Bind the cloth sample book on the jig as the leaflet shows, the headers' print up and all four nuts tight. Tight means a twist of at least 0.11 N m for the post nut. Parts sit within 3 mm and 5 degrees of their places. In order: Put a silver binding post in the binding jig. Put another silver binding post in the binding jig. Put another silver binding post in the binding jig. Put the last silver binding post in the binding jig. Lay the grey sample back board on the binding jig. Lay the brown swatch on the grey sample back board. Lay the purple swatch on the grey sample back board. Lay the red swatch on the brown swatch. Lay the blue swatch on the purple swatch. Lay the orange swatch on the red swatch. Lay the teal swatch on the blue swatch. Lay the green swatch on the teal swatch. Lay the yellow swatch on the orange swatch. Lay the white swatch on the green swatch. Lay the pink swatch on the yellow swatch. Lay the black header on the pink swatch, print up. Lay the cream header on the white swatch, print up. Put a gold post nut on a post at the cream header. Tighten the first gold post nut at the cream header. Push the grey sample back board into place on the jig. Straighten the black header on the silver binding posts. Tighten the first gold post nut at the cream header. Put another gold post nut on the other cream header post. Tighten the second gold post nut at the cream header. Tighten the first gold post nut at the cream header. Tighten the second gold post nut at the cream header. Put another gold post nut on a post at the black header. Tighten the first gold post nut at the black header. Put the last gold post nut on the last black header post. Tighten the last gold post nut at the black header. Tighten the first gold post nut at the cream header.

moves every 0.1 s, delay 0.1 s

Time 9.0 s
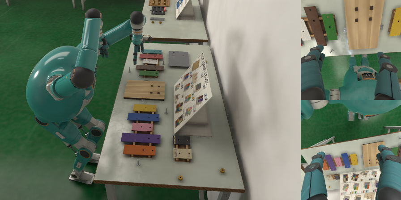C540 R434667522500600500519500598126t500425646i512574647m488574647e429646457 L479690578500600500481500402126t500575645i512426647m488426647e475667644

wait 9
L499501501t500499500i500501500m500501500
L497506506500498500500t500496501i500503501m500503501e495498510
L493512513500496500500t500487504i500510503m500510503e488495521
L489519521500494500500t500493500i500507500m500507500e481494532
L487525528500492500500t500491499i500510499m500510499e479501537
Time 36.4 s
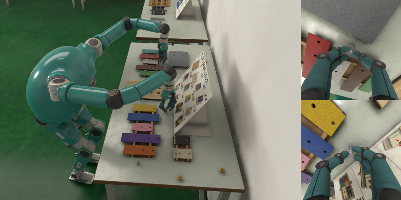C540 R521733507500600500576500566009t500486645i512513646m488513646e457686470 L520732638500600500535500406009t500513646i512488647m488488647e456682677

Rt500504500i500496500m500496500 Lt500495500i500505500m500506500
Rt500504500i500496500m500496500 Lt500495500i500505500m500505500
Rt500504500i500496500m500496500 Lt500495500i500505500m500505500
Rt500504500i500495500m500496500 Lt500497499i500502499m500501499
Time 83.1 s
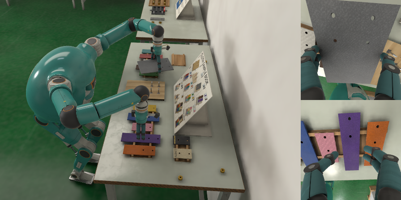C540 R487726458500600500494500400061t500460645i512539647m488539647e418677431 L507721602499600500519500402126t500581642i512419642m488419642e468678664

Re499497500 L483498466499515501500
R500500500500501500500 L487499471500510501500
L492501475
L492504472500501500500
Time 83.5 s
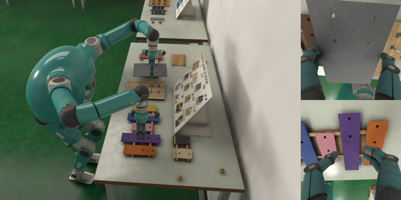C540 R487726458500600500493500400061t500460645i512539647m488539647e418676431 L499720588498600500499500400126t500581642i512419642m488419642e473676656

L490503465499502500500
L488503461499502500500
L489504461500502500500
L491504469500502500500
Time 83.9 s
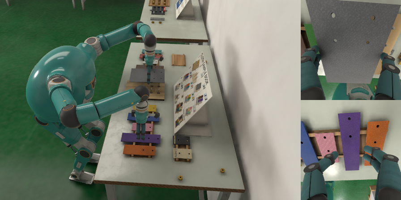C540 R487726458500600500493500400061t500460645i512539647m488539647e418676431 L495722573498600500496499400126t500581642i512419642m488419642e478677645

L494503478
L496503486
L498505491
L499507493
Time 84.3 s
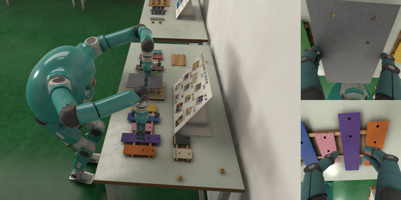C540 R487726458500600500493500400061t500460645i512539647m488539647e418676431 L492724563498600500494500400126t500581642i512419642m488419642e481677636

L499507494
L499504496
hold
hold
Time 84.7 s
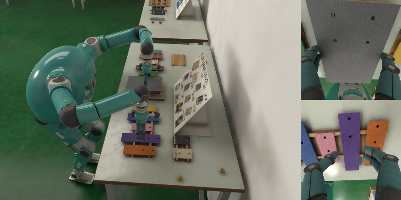C540 R487726458500600500493500400061t500460645i512539647m488539647e418676431 L491726560498600500494500400126t500581642i512419642m488419642e482679633

hold
hold
L500500500500501501500
L500501500
L501502500500500501500
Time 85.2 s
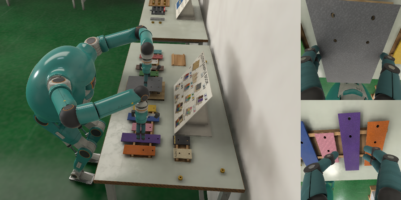C540 R487726458500600500493500400061t500460645i512539647m488539647e418676431 L491727560497600500494499400126t500581642i512419642m488419642e482679633

L501502500
L500501499500500501500
hold
hold
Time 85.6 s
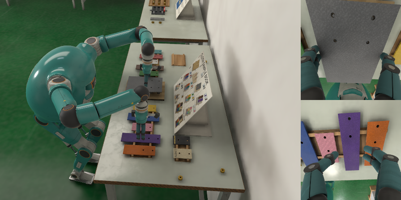C540 R487726458500600500493500400061t500460645i512539647m488539647e418676431 L492727560496600500494499400126t500581642i512419642m488419642e483679633

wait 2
L500500500i500514506m500509504
L500501500
L500502501
L500502501
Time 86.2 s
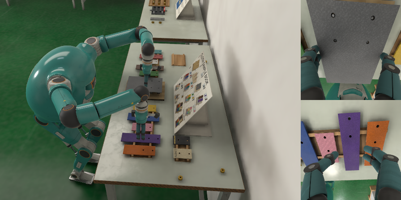C540 R487726458500600500493500400061t500460645i512539647m488539647e418676431 L492728560496600500494499400126t500581642i512419643m488419642e483679633

L500502500
L500502499
L500502499
L500502500
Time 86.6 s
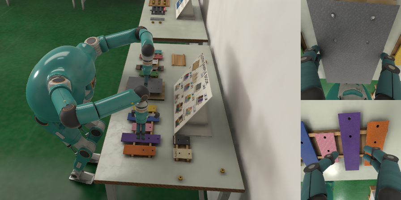C540 R487726458500600500493500400061t500460645i512539647m488539647e418676431 L492729560496600500494499400126t500581642i512419643m488419642e483680633

hold
hold
L500500500
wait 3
L500501500
hold
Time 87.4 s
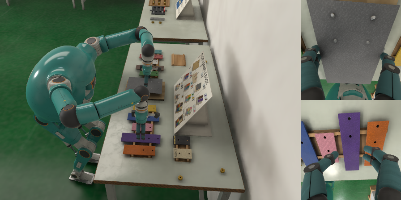C540 R487726458500600500493500400061t500460645i512539647m488539647e418676431 L492729560496600500494499400126t500581642i512419643m488419642e483680633

L500503500
L500504500501500499500
L500504500
L500504500
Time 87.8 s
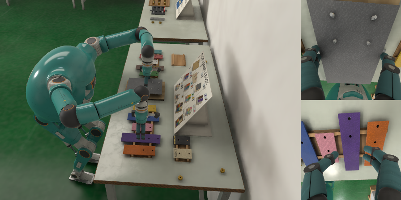C540 R487726458500600500493500400061t500460645i512539647m488539647e418676431 L492731560497600500494500400126t500581642i512419643m488419642e483681633

L500504500
L500504500
L500504500
L500504500500500499500
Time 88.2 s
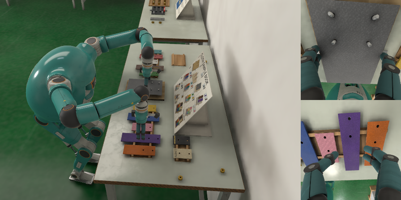C540 R487726458500600500493500400061t500460645i512539647m488539647e418676431 L492733560497600500494500400126t500581642i512419643m488419642e483682633

L500504500
L500504500
L500503500
L500502500
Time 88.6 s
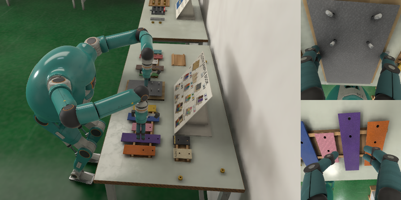C540 R487726458500600500493500400061t500460645i512539647m488539647e418676431 L492735560498600500494500400126t500581642i512419643m488419642e483683633

hold
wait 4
L500501500
L499501500
L499501500
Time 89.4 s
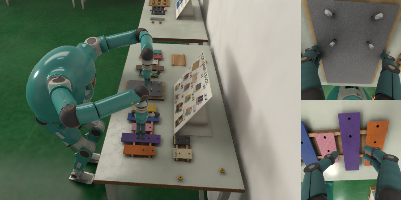C540 R487726458500600500493500400061t500460645i512539647m488539647e418676431 L492735560498600500494500400126t500581642i512419643m488419642e483683633

hold
hold
Lt500488505i500510504m500506503
Lt500496502i500503502m500502501
Lt500501499i500499499m500499499
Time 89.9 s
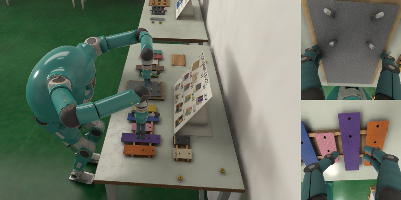C540 R487726458500600500493500400061t500460645i512539647m488539647e418676431 L492736560498600500494500400126t500581642i512419643m488419642e483683634

Lt500502498i500498498m500498498
Lt500503498i500497498m500497498
Lt500504497i500496497m500496497
Lt500506496i500494496m500494496
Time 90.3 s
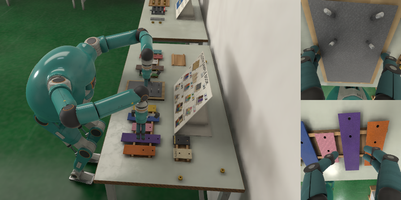C540 R487726458500600500493500400061t500460645i512539647m488539647e418676431 L492736560498600500494500400126t500583640i512417641m488417641e483683634

Lt500505497
Lt500504498m500497498
Lt500502499
hold
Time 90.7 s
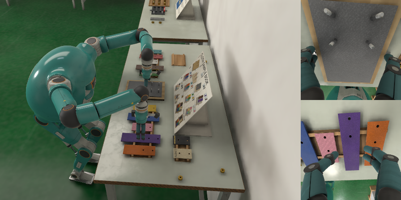C540 R487726458500600500493500400061t500460645i512539647m488539647e418676431 L492736560498600500494500400126t500590636i512411637m488411637e483683633

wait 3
L500493500
L501486499
L500483499
L499483502
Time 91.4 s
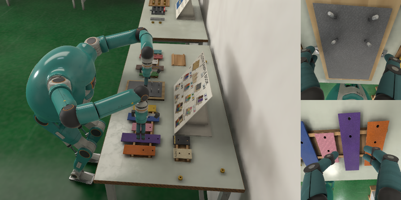C540 R487726458500600500493500400061t500460645i512539647m488539647e418676431 L492732560498600500494500400126t500590636i512411637m488411637e483682633

L500477510
R500500500 L502472517
L501481513e494487510
Le497493503
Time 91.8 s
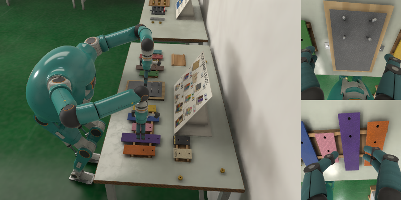C540 R487726458500600500493500400061t500460645i512539647m488539647e418676431 L492721564498600500494500400126t500590636i512411637m488411637e481677636

hold
hold
hold
hold
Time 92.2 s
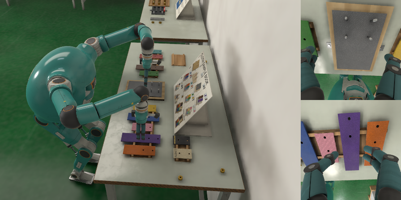C540 R487726458500600500493500400061t500460645i512539647m488539647e418677431 L492721565498600500494500400126t500590636i512411637m488411637e481676637

hold
Li500501500m500501500
Lt500496503i500505503m500504503
Lt500491506i500510506m500509506
Lt500487508i500513508m500513508
Lt500489507i500511507m500512507
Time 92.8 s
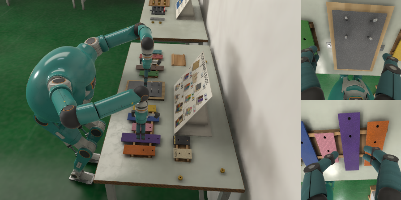C540 R487726458500600500493500400061t500460645i512539647m488539647e418677431 L492721565498600500494500400126t500584640i512417641m488416641e481676637

hold
hold
hold
hold
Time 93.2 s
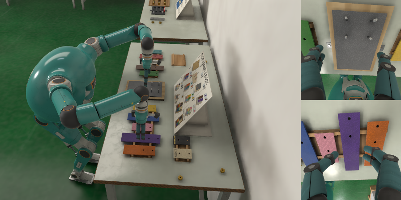C540 R487726458500600500493500400061t500460645i512539647m488539647e418677431 L492721565498600500494500400126t500576646i512426646m488426646e481676637

L502501518t500495500i500506500m500506500
L504502536t500491500i500510500m500510500
L504503544500500499500t500489500i500512500m500512500
L504503544t500490499i500512500m500512500
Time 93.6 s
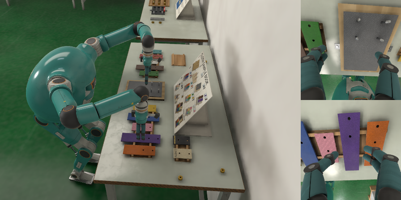C540 R487726458500600500493500400061t500460645i512539647m488539647e418677431 L493722575498600500494500400118t500569646i512434647m488434647e478676644

L504503543t500492499i500512500m500512500
L504503543500500500500t500493500i500512500m500512500
R500501500 L504502543t500494500i500512500m500512500
R500503500 L503501543500500499500t500494500i500512500m500512500e475497530
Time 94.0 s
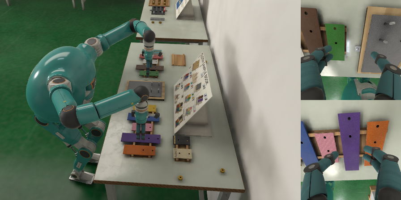C540 R487726458500600500493500400061t500460645i512539647m488539647e418677431 L495723594499600500494500400093t500558646i512448647m488448647e470678661

R501506500 L503501542t500492500i500512500m500512500e473496529
R501507500t500501500i500499500m500499500 L503501539t500492500i500505500m500505500e476498524
R501508499 L503503526t500491500i500505500m500505500e484500515
R501507500 L503505514t500491500
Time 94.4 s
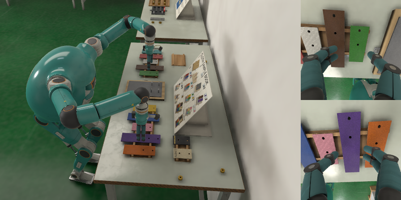C540 R488728458500600500493500400061t500461645i512539647m488538647e418677431 L496723612500600500494500400073t500550646i512459647m488459647e459677674

R500508499 L502509512t500495500i500501500m500501500
R500506499 L503511515t500498500i500504500m500504500
R500505499 L503513517t500498500i500501500m500501500
R500503500 L504513517t500497500i500503500m500503500
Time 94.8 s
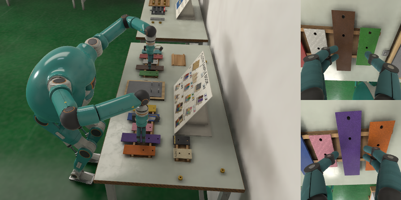C540 R488732458500600500493500400060t500461645i512538647m488538647e418678431 L498728618500600500494500400064t500544646i512462647m488462647e455678677

R500502500 L503510514t500490499i500507499m500507499
L501507509t500498500i500501500m500501500
L500503505t500499500i500498500m500498500
hold
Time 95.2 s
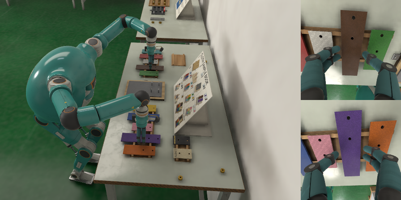C540 R488732458500600500493500400060t500461645i512538647m488538647e418679431 L498732623500600500494500400055t500538645i512466646m488466646e451679680

Lm500497500
hold
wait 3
R500502500 L500503499
R500505500 L500506499
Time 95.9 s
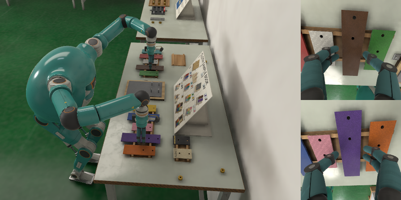C540 R488732458500600500493500400060t500461645i512538647m488538647e418679431 L498732623500600500494500400059t500539646i512462647m488462646e451679680

R500506500 L500506499
R500505501 L500505500
R500504501 L499505500
R500504500 L499505500
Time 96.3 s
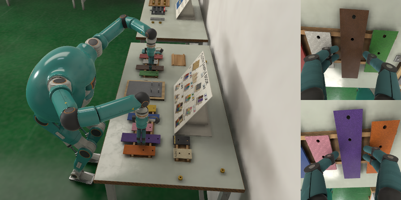C540 R488735458500600500493500400060t500461645i512538647m488538647e418679431 L498734623500600500494500400059t500539646i512462647m488462646e451679680

R499505500 L500505500
R499505500 L500505500
R500503500 L500503500
hold
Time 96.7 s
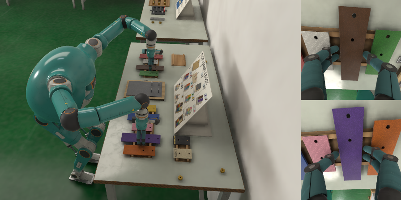C540 R488736458500600500493500400060t500461645i512538647m488538647e418680430 L498737623500600500494500400059t500539646i512462647m488462646e451680681

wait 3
Rt500505500i500495500m500495500 Lt500495500i500505500m500505500
hold
Ri500495500 Lt500499500i500501500m500501500
Rt500503500i500498500 Lt500496500i500503500m500503500
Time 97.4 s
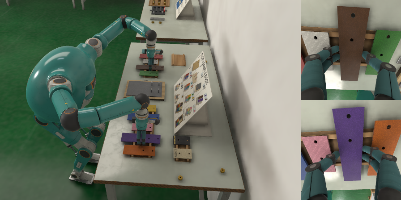C540 R488737458500600500493500400054t500464645i512535647m488535647e418680431 L498737623500600500494500400055t500537646i512465647m488465647e451680681

Rt500507499i500495499m500495499 Lt500492498i500506499m500506499
Rt500511498i500492499m500492499 Lt500488498i500509499m500508499
hold
Rt500512498i500491499m500490499 Lt500489498i500510499m500510499
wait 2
R500497500m500490498 L500498500
R500495500 L501496499
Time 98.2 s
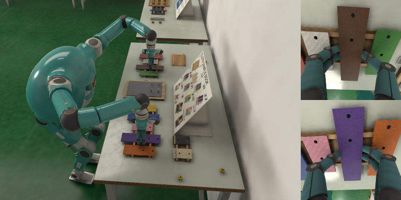C540 R488737458500600500493500400051t500466645i512534647m488534647e418680431 L498737623500600500494500400051t500534645i512466647m488466647e451680681

R500494500 L501494499
R500493500 L500493500
R500487500 L500487500
R500482500 L501481500
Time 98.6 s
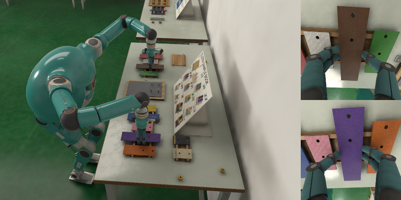C540 R488734458500600500493500400051t500465645i512534647m488534647e418679431 L498734623500600500494500400051t500534645i512466647m488466647e451679680

R500487500 L501487500t500490498i500508498m500508498
L500496500
hold
Lt500489498i500509499
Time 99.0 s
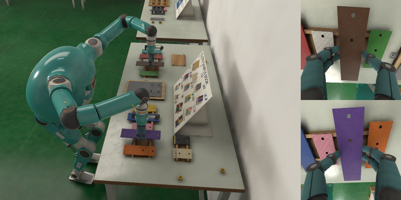C540 R488729458500600500493500400051t500465645i512534647m488534647e419678431 L499729623500600500494500400051t500535645i512466647m488466646e451679680

hold
Lm500509499
hold
Li500509498
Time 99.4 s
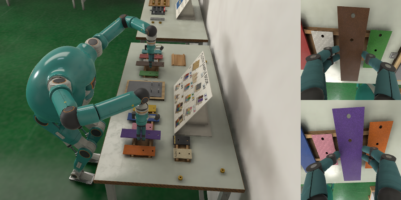C540 R488729458500600500493500400051t500465645i512534647m488534647e419678431 L499729623500600500494500400051t500535645i512466647m488466646e451679680

L500499499
L498493491
L497486481
L496484477
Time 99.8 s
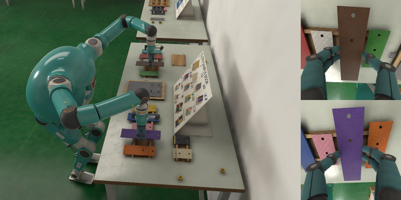C540 R488729458500600500493500400051t500465645i512534647m488534647e419678431 L498728621500600500494500400051t500535645i512466646m488466647e452678679

L497485475
L496491468e519496482
L494498459e524497476
L494502455e526499471
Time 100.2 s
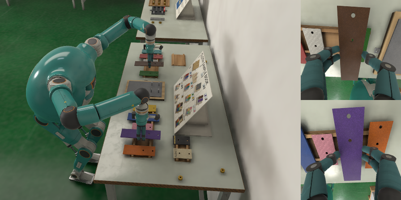C540 R488729458500600500493500400051t500465645i512534647m488534647e419678431 L497722609500600500494500400051t500535645i512466646m488466647e460677673

Re500497501 L495503455
L495501456
L494500456500501500500
L494502455
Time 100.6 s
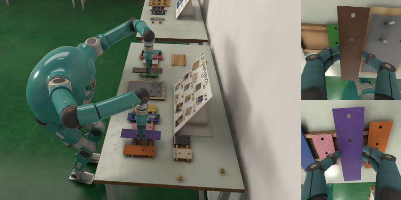C540 R488729458500600500493500400051t500465645i512534647m488534647e418677431 L494723589500600500494500400051t500535645i512466646m488466647e471677659

L494504457500500500500
L496505471
L498505485
L499505492
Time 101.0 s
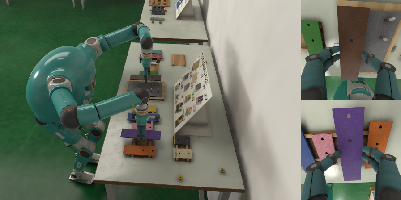C540 R488729458500600500493500400051t500465645i512534647m488534647e418677431 L492724572500600501493501400051t500535645i512466646m488466647e479678644

L499506493
L500504495
hold
hold
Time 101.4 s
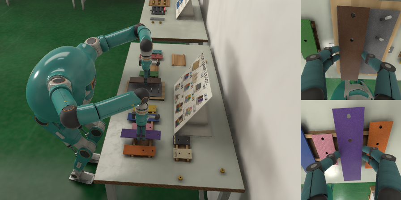C540 R488729458500600500493500400051t500465645i512534647m488534647e418677431 L491726569500600501493501400051t500535645i512466646m488466647e480679642

hold
hold
L500500499500500501500
L501501499
L501501499501500501500
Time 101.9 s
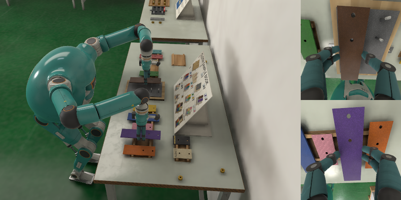C540 R488729458500600500493500400051t500465645i512534647m488534647e418677431 L491726569499600501493501400051t500535645i512466646m488466647e480679641

hold
L500500500
L500501500
L500502500
